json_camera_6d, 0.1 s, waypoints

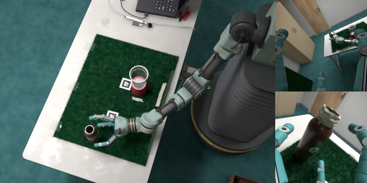R -185 171 1440, -98 13 13, -8 -93 36, 126, tips 0 -71 146, 61 35 147, -62 35 147. L 546 130 958, -97 -8 21, 15 -92 37, 142, tips 0 82 147, 71 -41 147, -71 -41 147. Camera 1498, -1 -36 -93
{"right": {"position": [-0.185, 0.171, 1.440], "rotation": [-0.171, -0.344, -0.923, -0.076, -0.930, 0.361], "gripper": 0.126, "thumb": [0.000, -0.071, 0.146], "index": [0.061, 0.035, 0.147], "middle": [-0.062, 0.035, 0.147]}, "left": {"position": [0.546, 0.130, 0.958], "rotation": [-0.166, -0.391, -0.905, 0.152, -0.917, 0.368], "gripper": 0.142, "thumb": [0.000, 0.082, 0.147], "index": [0.071, -0.041, 0.147], "middle": [-0.071, -0.041, 0.147]}}

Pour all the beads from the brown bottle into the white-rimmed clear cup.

{"right": {"position": [-0.242, 0.185, 1.453], "rotation": [-0.121, -0.355, -0.927, -0.090, -0.926, 0.366], "gripper": 0.101, "thumb": [0.000, -0.058, 0.146], "index": [0.050, 0.029, 0.147], "middle": [-0.050, 0.029, 0.147]}, "left": {"position": [0.546, 0.130, 0.958], "rotation": [-0.165, -0.392, -0.905, 0.152, -0.917, 0.369], "gripper": 0.142, "thumb": [0.000, 0.082, 0.147], "index": [0.071, -0.041, 0.147], "middle": [-0.071, -0.041, 0.147]}}
